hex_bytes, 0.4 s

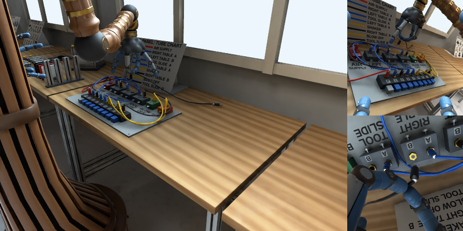R -205 357 1228, 0 100 0, 30 0 96, 0, tips 0 -9 165, 121 0 174, 0 9 166, -121 0 174. L -664 261 1173, 98 -1 19, 5 -95 -32, 195, tips 0 110 179, 110 0 179, 0 -109 179, -109 0 179. Camera 505, 0 44 90, 100 0 0

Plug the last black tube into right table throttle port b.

8438419167F57F9876FF7800800800800800800800800800800800800800800800800800800000800800800800800800800800800800800800
